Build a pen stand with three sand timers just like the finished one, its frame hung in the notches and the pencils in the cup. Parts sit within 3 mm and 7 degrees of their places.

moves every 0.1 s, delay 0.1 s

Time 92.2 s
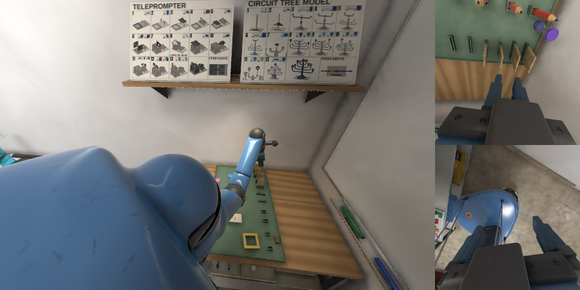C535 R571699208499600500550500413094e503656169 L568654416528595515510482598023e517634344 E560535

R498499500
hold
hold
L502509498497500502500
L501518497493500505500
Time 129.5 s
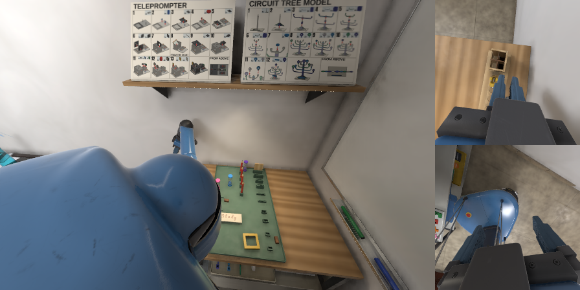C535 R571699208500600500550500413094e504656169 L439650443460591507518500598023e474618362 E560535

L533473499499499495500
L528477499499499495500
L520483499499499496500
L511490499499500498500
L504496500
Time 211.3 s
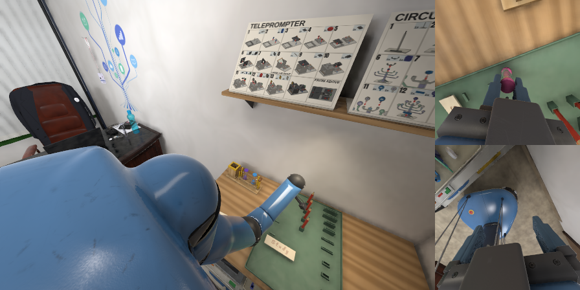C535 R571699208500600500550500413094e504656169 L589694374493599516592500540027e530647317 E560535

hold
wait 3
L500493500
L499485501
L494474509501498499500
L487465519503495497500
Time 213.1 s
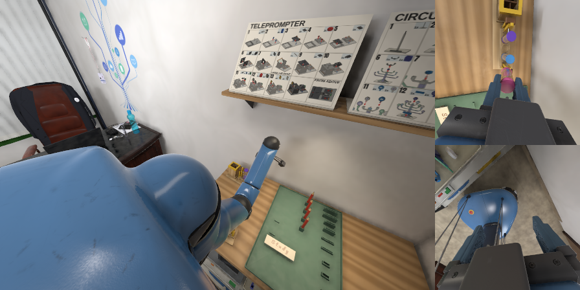C535 R571698208500600500550500413094e504656169 L562657413498596528571481568027e523638338 E560535

L478507526491492505500
L484511518489494506500
L490519509492497505500
L495527504495499503500
L498537501
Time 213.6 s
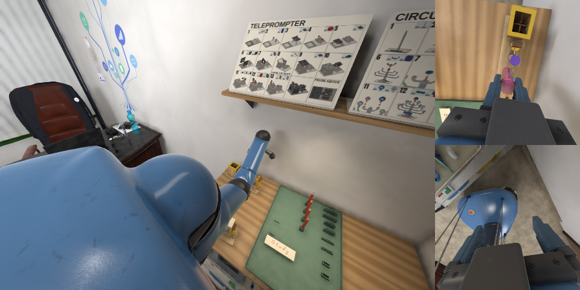C535 R571698208500600500550500413094e504656169 L555666421488598512565499576027e523628347 E560535

L500542500
L500537499
L500525500
L500513500
hold
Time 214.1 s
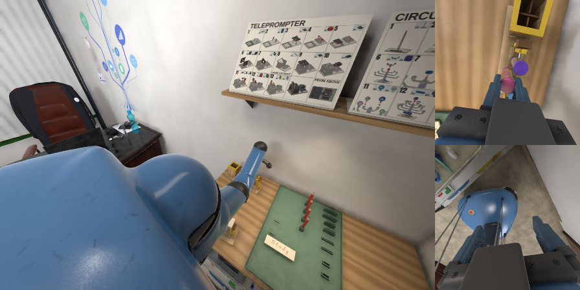C535 R571698208500600500550500413094e504656169 L554683421488599512565499576027e522631345 E560535

hold
hold
L503500503500500500509
L505502506
L507502507499500500500
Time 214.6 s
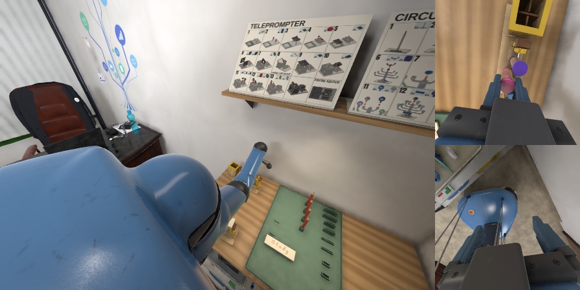C535 R571698208500600500550500413094e504656169 L556683423488599512565499576027e523629347 E560535

L507501507
L505500505
L503501503500500500509
L501502502
L500504500500500500509
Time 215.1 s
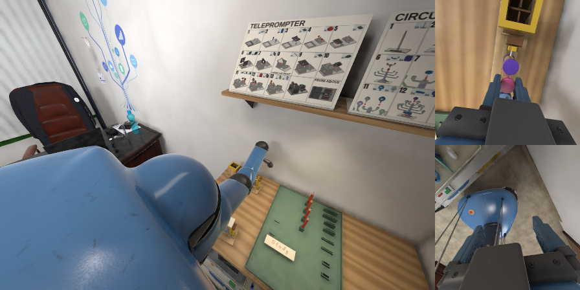C535 R571698208500600500550500413094e504656169 L558684425487599511565500576027e525623350 E560535

L500505500
L500503500
L500501500
hold
hold
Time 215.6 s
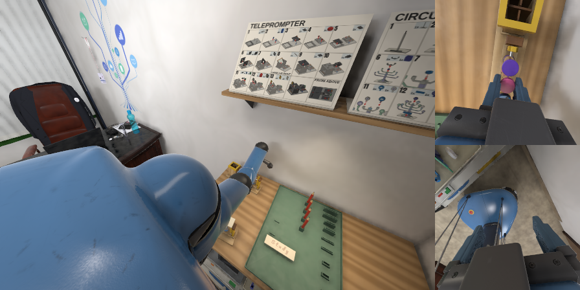C535 R571698208500600500550500413094e504656169 L558686425487599511565500576028e525623350 E560535

L500499500500500500515
L500500500500500500509
hold
hold
L500497499
L500488496
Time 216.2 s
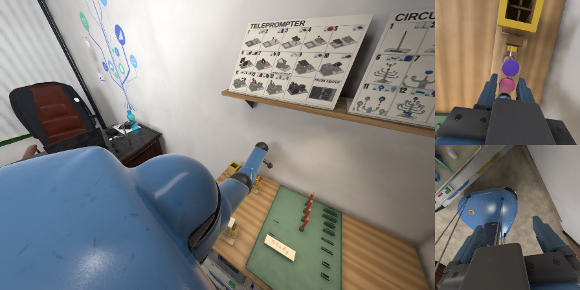C535 R571698208500600500550500413094e504656169 L558686425487599511565500576037e525623350 E560535

L502480491
L504483482501499499500
L505490473501499498524
L508496462501499497500
L510499453502498496500
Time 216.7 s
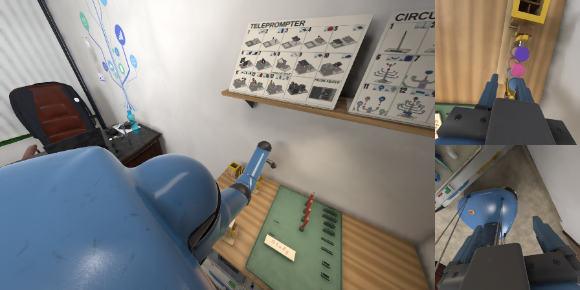C535 R571698208500600500550500413094e504656169 L560678413490599513564496577037e523635340 E560535

L511505449501498496500
L511510449501499496500
L511514449500499496500
L511515448499498496500
L511515448498498496500
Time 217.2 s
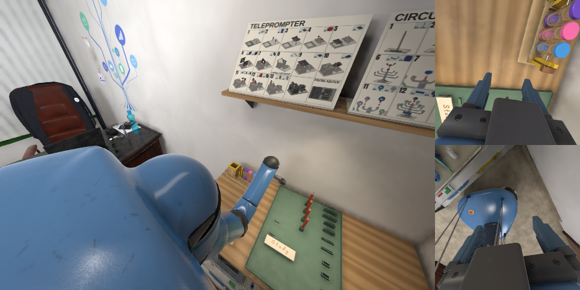C535 R571698208500600500550500413094e504656169 L566683386498599514561490578061e518652320 E560535

L511515448497499497500
L510514449497499497500
L511514448497499497500
L511515448497499497500
L510515449497498497500
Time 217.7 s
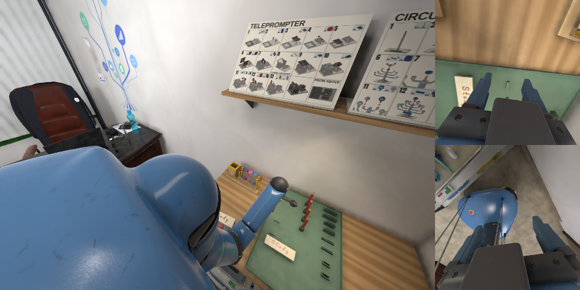C535 R571699208500600500550500413094e504656169 L573692354504599510559490580061e511660304 E560535

L510514449497498497500
L510514449496499498500
L509517451495499501500
L508519457494499503500
L505519469495499504500
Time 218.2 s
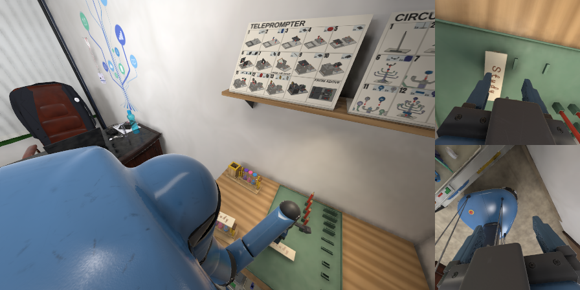C535 R571698208500600500550500413094e504656169 L577700330504600503557496582061e506663294 E560535

L502517482497499504500
L501510492498500502500
hold
hold
L500505500
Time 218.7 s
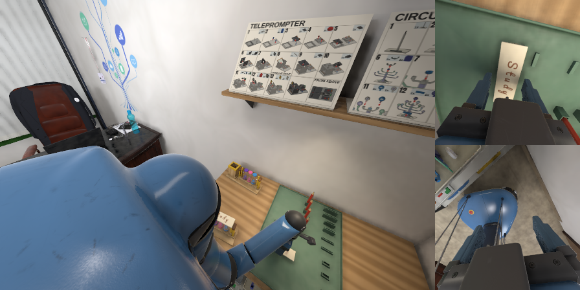C535 R571698208500600500550500413094e504656169 L578705325500600500556500583061e507663293 E560535

L500512500
L500513500
L500509500
L500505500
hold
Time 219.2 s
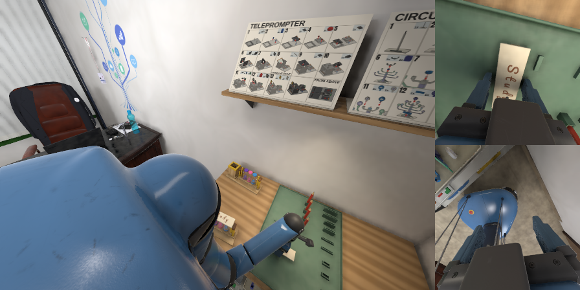C535 R571698208500600500550500413094e504656169 L578710325500600500556500583061e506663292 E560535

L500500500
L500499500500500500460
L500500500500500500460
L500500500500500500460
hold
L500499500500500500460
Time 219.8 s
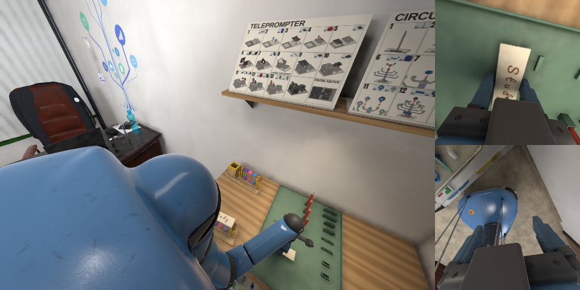C535 R571699208500600500550500413094e504656169 L578711325500600500556500583046e506663292 E560535

L500499500500500500490
L500500500500500500490
L500500500500500500490
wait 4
L499489504
L498479511501500499500
L495475524502500497500
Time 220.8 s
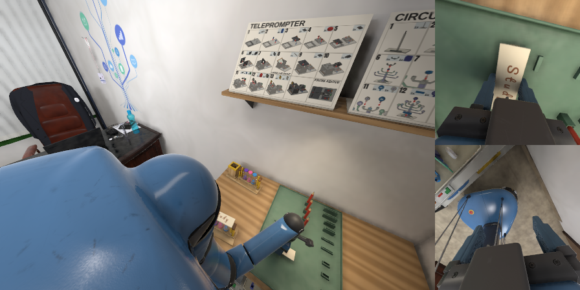C535 R571699208500600500550500413094e504656169 L578707327500600500556500583045e506663293 E560535

L492476536502501496500
L490479543503502496500
L488482546504502497500
L488483547504501497500
L489483547504501498500
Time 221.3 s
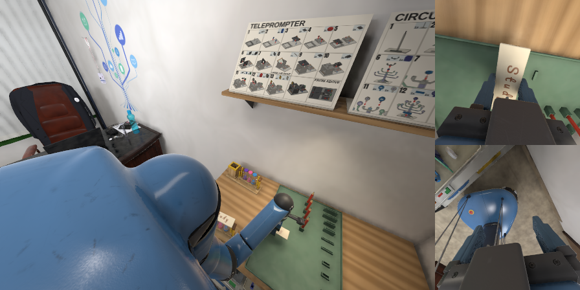C535 R571698208500600500550500413094e504656169 L572695350508600505558491581045e508662300 E560535

L489483547504501499500
L488483547504501499500
L488484547504502499500
L488484547503502500500
L488483546502501501500
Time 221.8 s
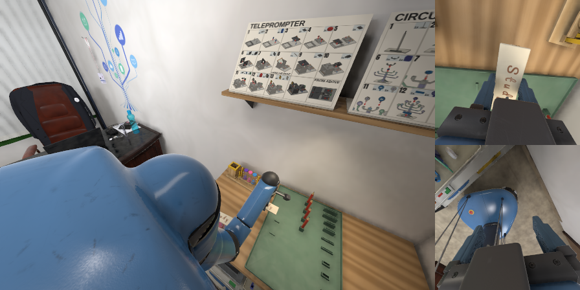C535 R571699208500600500550500413094e504656169 L566687374510599511560485578045e512657313 E560535

L488483546501501501500
L487483546500501502500
L487483546499501503500
L487484545498502504500
L487487543496502504500
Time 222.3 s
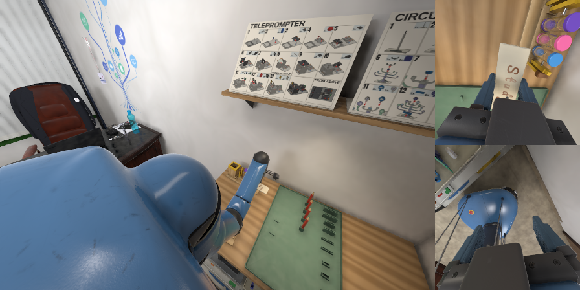C535 R571698208500600500550500413094e504656169 L559678399507599510562488577045e516645332 E560535

L488494541495501504500
L489500538494501504500
L491506528495501503500
L495509517
L498506507500500500500
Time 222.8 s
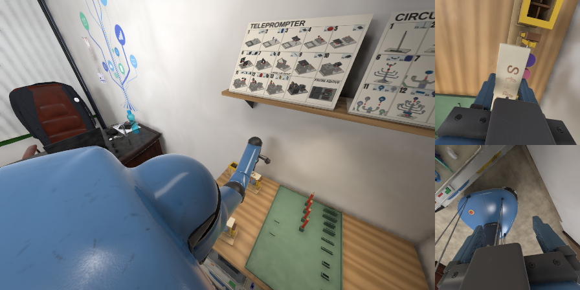C535 R571698208500600500550500413094e504656168 L554677418500600500565500576045e518630348 E560535

L499501501500500500500
hold
hold
L503501503
L506502507
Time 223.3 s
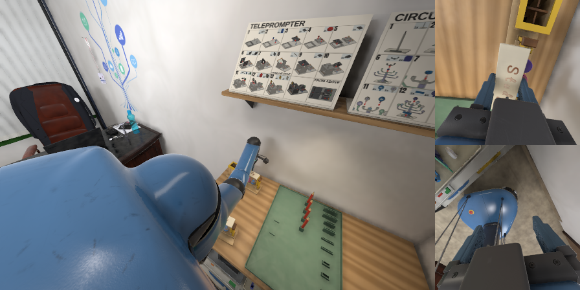C535 R571698208500600500550500413094e504656169 L554679420500600500565500576045e519628349 E560535

L507502508
L507502508
L506501508
L505501506501501500500
L504501504
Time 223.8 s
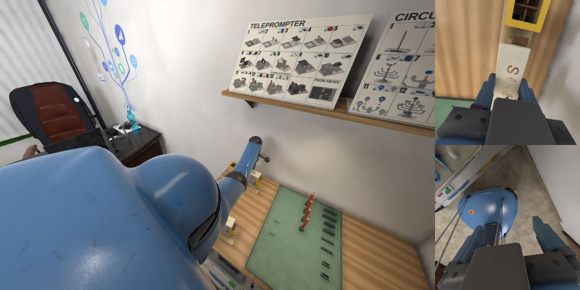C535 R571699208500600500550500413094e504656169 L557680424500600500565500576045e521621353 E560535

L503501504
L501503502
L500506500
L500507500
L500507500
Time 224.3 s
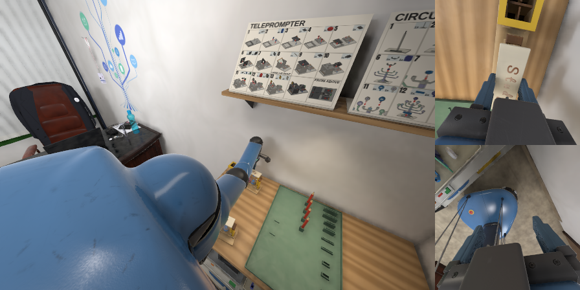C535 R571699208500600500550500413094e504656169 L558682425500600500565500576045e522619354 E560535

L500504500
hold
L500500500
L500497500500500500500
hold
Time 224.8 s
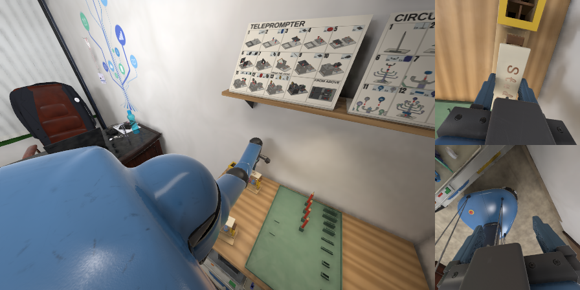C535 R571699208500600500550500413094e504656169 L558683425500600500565500576045e522620354 E560535

hold
hold
L500499500
L500500500500500500515
L500501500500500500511
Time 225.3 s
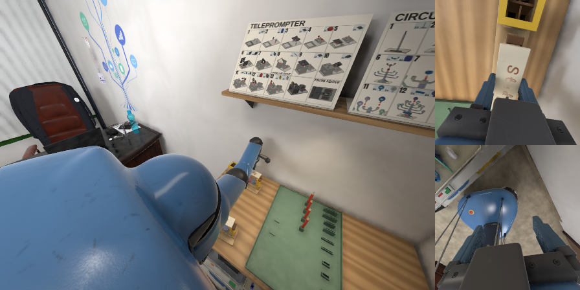C535 R571698208500600500550500413094e504656169 L558682425500600500565500576045e522620354 E560535

hold
hold
L500498500
L500491500
L501484499
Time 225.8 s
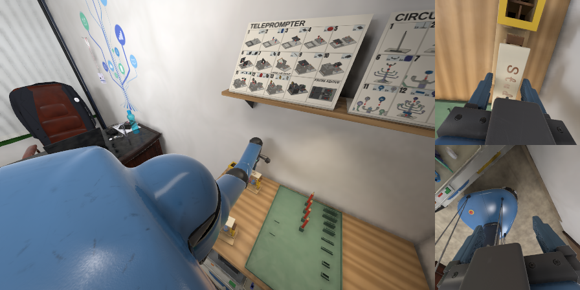C535 R571699208500600500550500413094e504656169 L558682425500600500565500576056e522620354 E560535

L508482493501504501500
L517483487502508502473
L527488480502513503500
L534494475503516503500
L537499472504518503500
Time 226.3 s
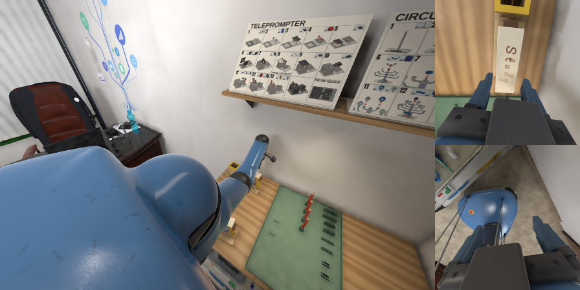C535 R571698208500600500550500413094e504656169 L567674419497600504576500565056e528624348 E560535

L537500472504518503500
L537500472504518503500
L537501472504518503500
L538501473505518502500
L539500473505518501500
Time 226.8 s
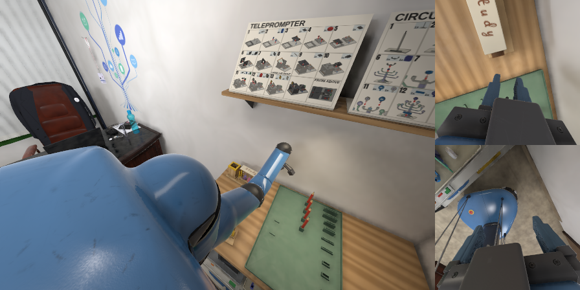C535 R571698208500600500550500413094e504656169 L588674403495599513594500535029e538628336 E560535

L538500473505518501500
L538500472505518501500
L539501473505518500500
L539501473505518500500
L539500473505517500500
